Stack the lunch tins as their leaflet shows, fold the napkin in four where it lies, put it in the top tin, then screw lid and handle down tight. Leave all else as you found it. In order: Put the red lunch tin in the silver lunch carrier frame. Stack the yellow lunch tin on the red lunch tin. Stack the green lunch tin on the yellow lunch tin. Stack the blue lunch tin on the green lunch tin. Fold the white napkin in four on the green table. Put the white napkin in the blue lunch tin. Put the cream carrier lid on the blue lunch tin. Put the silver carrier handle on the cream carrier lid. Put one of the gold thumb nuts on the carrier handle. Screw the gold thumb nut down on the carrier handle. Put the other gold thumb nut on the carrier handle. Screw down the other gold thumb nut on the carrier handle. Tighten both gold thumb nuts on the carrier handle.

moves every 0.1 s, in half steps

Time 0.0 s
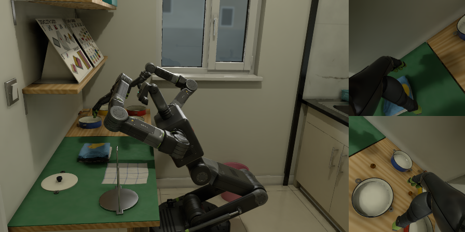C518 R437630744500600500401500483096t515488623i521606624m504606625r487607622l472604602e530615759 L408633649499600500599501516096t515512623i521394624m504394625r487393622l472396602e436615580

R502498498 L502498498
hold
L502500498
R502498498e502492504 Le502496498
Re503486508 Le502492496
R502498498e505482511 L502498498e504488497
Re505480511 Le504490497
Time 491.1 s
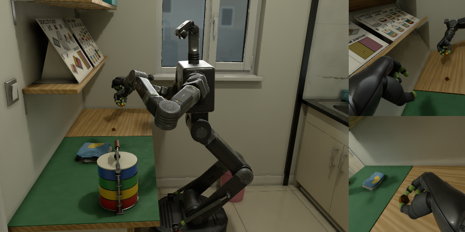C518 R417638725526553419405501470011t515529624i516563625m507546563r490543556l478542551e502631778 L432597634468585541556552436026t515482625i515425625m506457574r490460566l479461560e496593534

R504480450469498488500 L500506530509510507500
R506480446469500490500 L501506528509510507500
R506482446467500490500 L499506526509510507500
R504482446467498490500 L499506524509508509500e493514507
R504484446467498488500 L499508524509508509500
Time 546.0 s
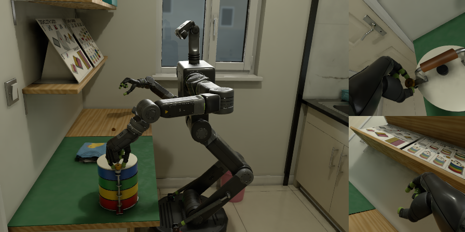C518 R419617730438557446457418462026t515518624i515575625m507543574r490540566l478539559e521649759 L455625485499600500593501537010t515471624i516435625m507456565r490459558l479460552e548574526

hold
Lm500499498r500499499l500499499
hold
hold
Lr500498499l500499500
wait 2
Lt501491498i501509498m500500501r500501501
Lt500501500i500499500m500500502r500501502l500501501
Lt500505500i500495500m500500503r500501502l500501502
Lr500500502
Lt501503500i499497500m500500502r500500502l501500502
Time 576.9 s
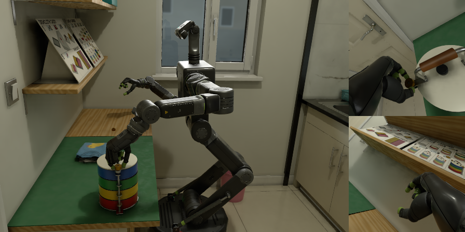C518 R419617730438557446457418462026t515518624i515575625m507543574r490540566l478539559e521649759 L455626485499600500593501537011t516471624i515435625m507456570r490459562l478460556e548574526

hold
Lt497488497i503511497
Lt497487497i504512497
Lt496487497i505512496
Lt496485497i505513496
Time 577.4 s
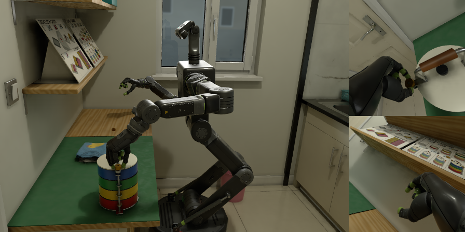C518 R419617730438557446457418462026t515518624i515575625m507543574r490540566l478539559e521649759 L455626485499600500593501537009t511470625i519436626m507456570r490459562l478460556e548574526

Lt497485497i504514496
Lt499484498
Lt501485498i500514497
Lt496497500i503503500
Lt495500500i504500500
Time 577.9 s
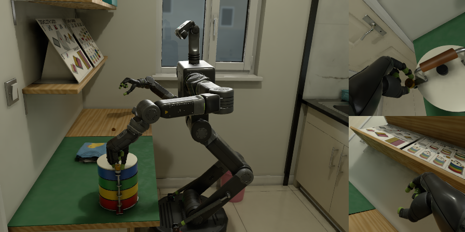C518 R419617730438557446457418462026t515518624i515575625m507543574r490540566l478539559e521649759 L455626485499600500593501537001t502464625i528441626m507456570r490459562l478460556e548574526

Lt495502500i504498500
Lt499504500i502496500
Lt505507500i495493500
Lt513509500i488492500
Lt516507500i485494500
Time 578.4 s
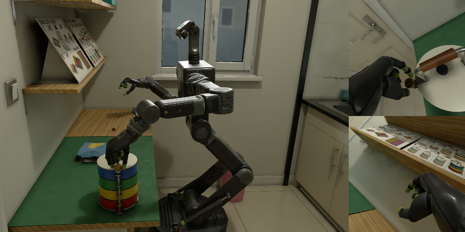C518 R419617730438557446457418462026t515518624i515575625m507543574r490540566l478539559e521649759 L455626485499600500593501537012t504471625i525433626m507456570r490459562l478460556e548574526

Lt512502499i489499499
Lt506495499i495506499
Lt502488498i500512498
Lt501486497i502513497
Lt498488497i502512497
Lt497489497i502511497
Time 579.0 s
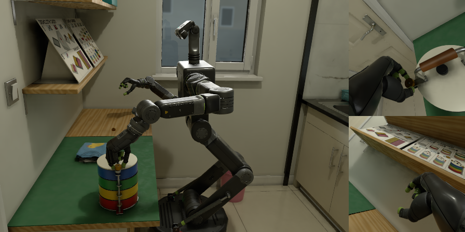C518 R419617730438557446457418462026t515518624i515575625m507543574r490540566l478539559e521649759 L455626485499600500593501537010t515470624i515435625m507456570r490459562l478460556e548574526

Lt497488497i504512497
Lt496487497
Lt496486497i505513496
Lt497485497i504513496
Lt498484498i503514497
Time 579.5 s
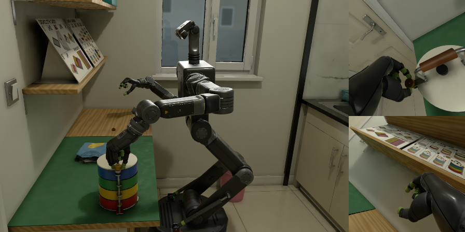C518 R419617730438557446457418462026t515518624i515575625m507543574r490540566l478539559e521649759 L455626485499600500593501537007t508468624i523437625m507456570r490459562l478460556e548574526

Li501514497
Lt502485498
L498500502t496499500i503501500
Lt495502500i505498500
Lt496503500i504497500
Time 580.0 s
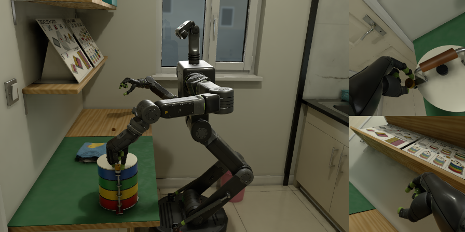C518 R419617730438557446457418462026t515518624i515575625m507543574r490540566l478539559e521649759 L455626485499600500593501537002t500465625i530440626m507456570r490459562l478460556e548574526

Lt502506500i498494500
Lt510508500i491492500
Lt515508500i485493500
Lt514504499i487497499
Lt509498499i493503499
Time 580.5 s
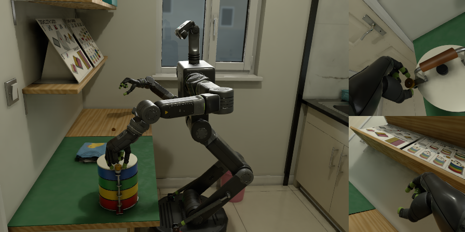C518 R419617730438557446457418462026t515518624i515575625m507543574r490540566l478539559e521649759 L455626485499600500593501537016t513474625i517431625m507456570r490459562l478460556e548574526

Lt504491498i499510498
Lt501487498i501513498
Lt498488498i502512498
hold
Lt497488497i503511497
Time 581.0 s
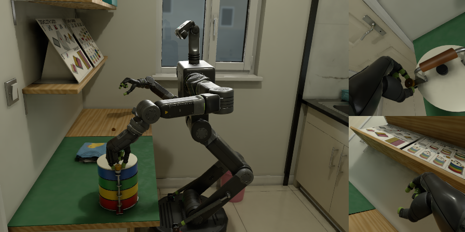C518 R419617730438557446457418462026t515518624i515575625m507543574r490540566l478539559e521649759 L455626485499600500593501537010t515470625i516436625m507456570r490459562l478460556e548574526

Lt496487497i503512496
Lt496486497i505512496
Lt496485497i504513496
Lt498484497i504513496
Lt499484498i502514497
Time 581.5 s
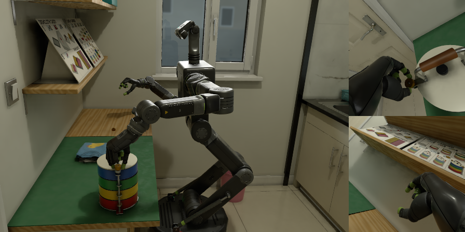C518 R419617730438557446457418462026t515518624i515575625m507543574r490540566l478539559e521649759 L455626485499600500593501537006t506467624i524438625m507456570r490459562l478460556e548574526

Li500514497
Lt497498500i503502500
Lt496501500i504499500
Lt495502500i504497500
Lt499505500i500495500
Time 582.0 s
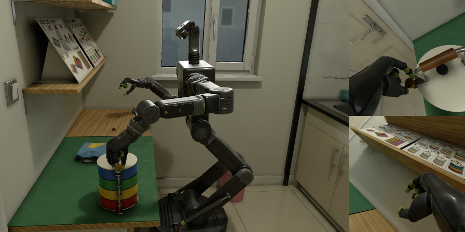C518 R419617730438557446457418462026t515518624i515575625m507543574r490540566l478539559e521649759 L455626485499600500593501537003t499466625i531440625m507456570r490459562l478460556e548574526

Lt506508500i493493500
Lt514508500i487492500
Lt516506500i485494500
Lt511501499i490500499
Lt505494499i496507499
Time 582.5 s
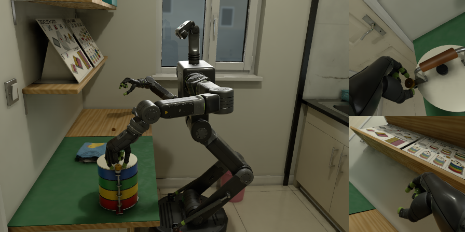C518 R419617730438557446457418462026t515518624i515575625m507543574r490540566l478539559e521649759 L455626485499600500593501537016t515474625i515430625m507456570r490459562l478460556e548574526

Lt502488498i501513498
Lt501487497i502514497
Lt498488497
Lt497488497i503512497
Lt497488497i504512497
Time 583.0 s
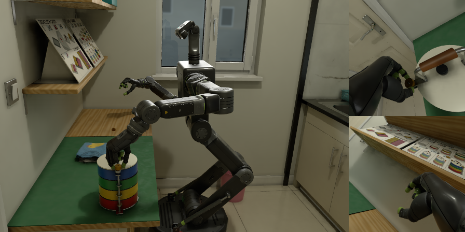C518 R419617730438557446457418462026t515518624i515575625m507543574r490540566l478539559e521649759 L455626485499600500593501537010t514470624i516436625m507456570r490459562l478460556e548574526

Lt496487497i505512497
Lt496486497i505513496
Lt497485497i504513496
Lt498484498i502514496
hold
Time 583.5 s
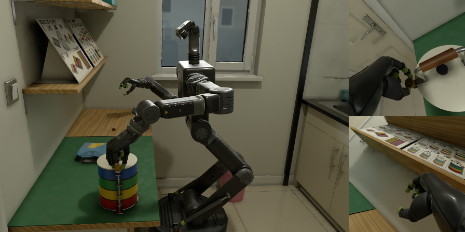C518 R419617730438557446457418462026t515518624i515575625m507543574r490540566l478539559e521649759 L455626485499600500593501537003t504466624i526439625m507456570r490459562l478460556e548574526

Lt502486498i499513497
Lt496500500i504501500
Lt494502500i505498500
Lt497504500i503496500
Lt504507500i497493500
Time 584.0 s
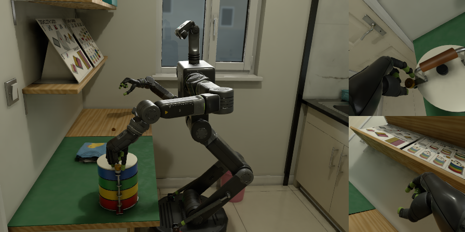C518 R419617730438557446457418462026t515518624i515575625m507543574r490540566l478539559e521649759 L455626485499600500593501537004t498466625i532439625m507456570r490459562l478460556e548574526

Lt512508500i489492500
Lt516508500i485493500
Lt513503500i488498500
Lt507497499i494504499
Lt502489498i499511498
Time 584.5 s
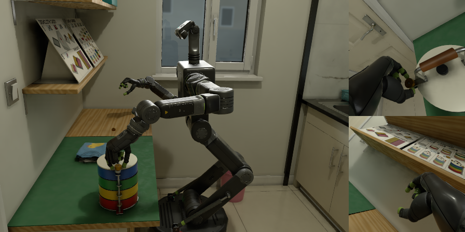C518 R419617730438557446457418462026t515518624i515575625m507543574r490540566l478539559e521649759 L455626485499600500593501537013t516472624i515433625m507456570r490459562l478460556e548574526

Lt501486497i502514497
Lt498488498i502512498
Lt497488497
Lt497488497i503512497
Lt496487497i504512497
Lt496486497i505513496
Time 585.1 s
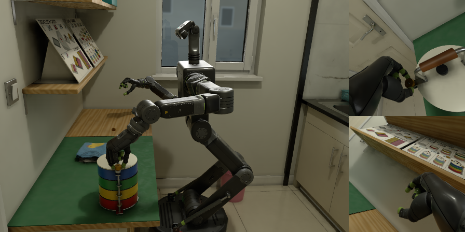C518 R419617730438557446457418462026t515518624i515575625m507543574r490540566l478539559e521649759 L455626485499600500593501537009t513470625i518436626m507456570r490459562l478460556e548574526

Lt496485497i504513496
L498500502t497484497i503514496
Lt500484498i502514497
Lt502485498
Lt497499500i503502500
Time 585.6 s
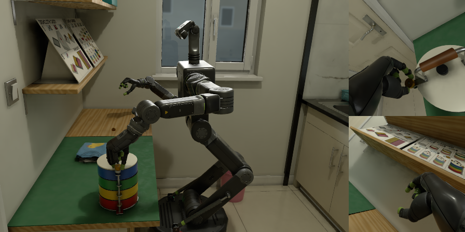C518 R419617730438557446457418462026t515518624i515575625m507543574r490540566l478539559e521649759 L455626485499600500593501537001t503464625i528441626m507456570r490459562l478460556e548574526

Lt495502500i504498500
Lt496503500
Lt501505500i500495500
Lt508508500i492492500
Lt515508500i486492500
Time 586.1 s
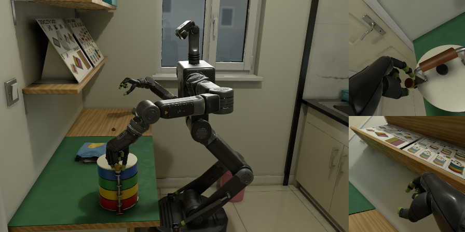C518 R419617730438557446457418462026t515518624i515575625m507543574r490540566l478539559e521649759 L455626485499600500593501537009t502469625i529435626m507456570r490459562l478460556e548574526

Lt515506500i486495500
Lt510500499i492501499
Lt504492498i497509498
Lt501487497i501514497
Lt498487498i502513498
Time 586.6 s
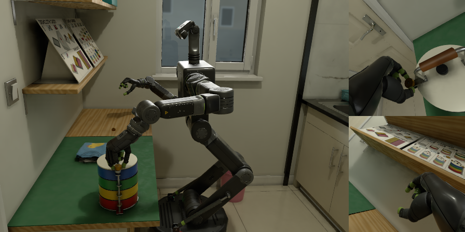C518 R419617730438557446457418462026t515518624i515575625m507543574r490540566l478539559e521649759 L455626485499600500593501537011t516471624i515435625m507456570r490459562l478460556e548574526

hold
Lt497488497i503511497
Lt497487497i504512496
Lt496487497i505512496
Lt496485497i504513496
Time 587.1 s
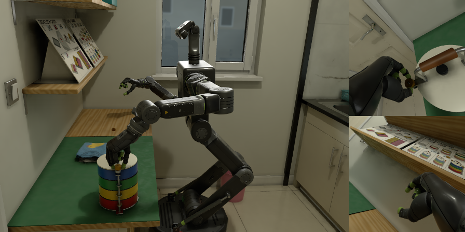C518 R419617730438557446457418462026t515518624i515575625m507543574r490540566l478539559e521649759 L455626485499600500593501537009t511470625i520436625m507456570r490459562l478460556e548574526

Lt497485497i503513496
Lt499484498i502514497
Lt501485498
Lt496497500i503503500
Lt496500500i504500500
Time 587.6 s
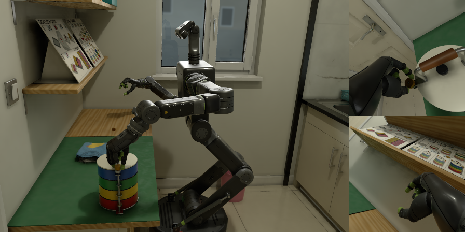C518 R419617730438557446457418462026t515518624i515575625m507543574r490540566l478539559e521649759 L455626485499600500593501537002t501465625i529440626m507456570r490459562l478460556e548574526

Lt495502500i505498500
Lt499504500i502496500
Lt505507500i495493500
Lt513509500i488492500
Lt516507500i485494500
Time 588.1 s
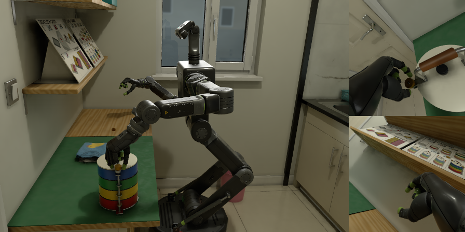C518 R419617730438557446457418462026t515518624i515575625m507543574r490540566l478539559e521649759 L455626485499600500593501537014t508473625i523432626m507456570r490459562l478460556e548574526

Lt512502499i489499499
Lt506495499i495506499
Lt502488498i500512498
Lt501486498i502513498
Lt498488497
hold
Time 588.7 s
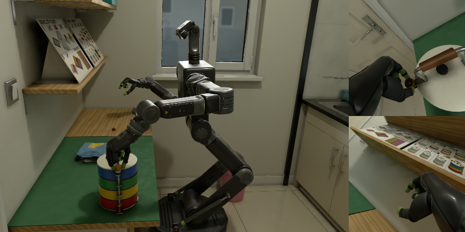C518 R419617730438557446457418462026t515518624i515575625m507543574r490540566l478539559e521649759 L455626485499600500593501537010t516470625i516436625m507456570r490459562l478460556e548574526

Lt498489497i502511497
Lt498489497
hold
Lt498488497i502511496
Lt498488497i502512496
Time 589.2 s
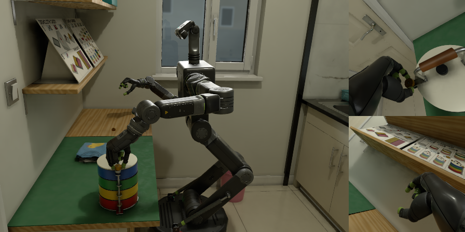C518 R419617730438557446457418462026t515518624i515575625m507543574r490540566l478539559e521649759 L455626485499600500593501537009t514470624i517436626m507456570r490459562l478460556e548574526

hold
Li502511497
Lt498501500i501498500
Lt498504500i502495500
Lt499505500i501495500
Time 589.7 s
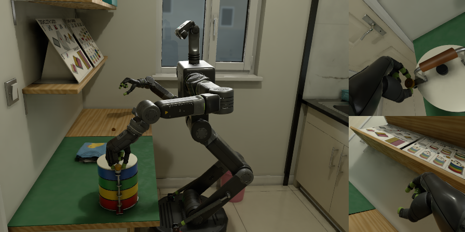C518 R419617730438557446457418462026t515518624i515575625m507543574r490540566l478539559e521649759 L455626485499600500593501537011t511471624i520435625m507456570r490459562l478460556e548574526

Lt501504500i499496500
Lt504502500i496498500
Lt506501500i495499500
Lt505499500i496501500
Lt503496499i498504499
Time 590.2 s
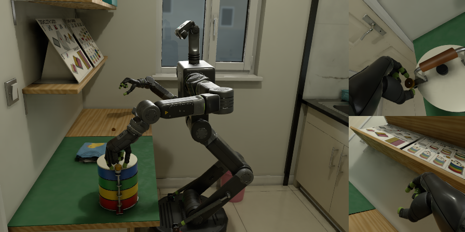C518 R419617730438557446457418462026t515518624i515575625m507543574r490540566l478539559e521649759 L455626485499600500593501537017t515475625i516430625m507456570r490459562l478460556e548574526

Lt501490498i500510498
Lt501486498i502514498
Lt498487498i502513498
hold
hold
